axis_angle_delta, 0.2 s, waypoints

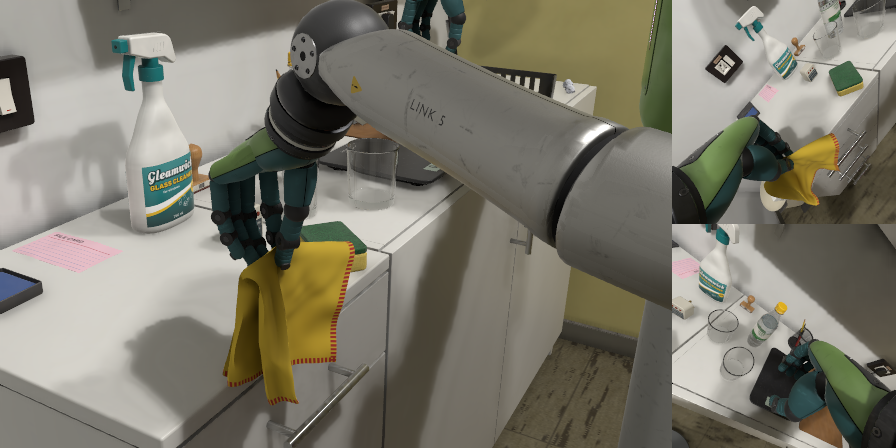R 419 -188 230, -1 0 -100, 99 -16 -1, 39, tips 15 20 124, 21 73 126, 4 74 125, -12 75 121, -27 76 109. L 399 342 133, -1 0 -100, -90 43 1, 0, tips 14 -39 125, 21 -53 126, 3 -51 127, -12 -47 122, -27 -49 110. Camera 101 898 424, 36 -85 -39, -92 -40 1

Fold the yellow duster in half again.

right position: 0.0 0.0 0.0; thumb: 0.0 0.0 0.0; middle: 0.0 0.0 0.0; ring: 0.0 0.0 0.0
left position: -0.3 0.1 -3.7; rotation: 0.00 0.00 1.00 11.5; thumb: 0.2 -1.6 -0.6; index: -0.1 0.9 -0.3; middle: 0.1 0.5 -0.3; ring: 0.0 0.0 0.0; little: 0.0 0.0 0.0
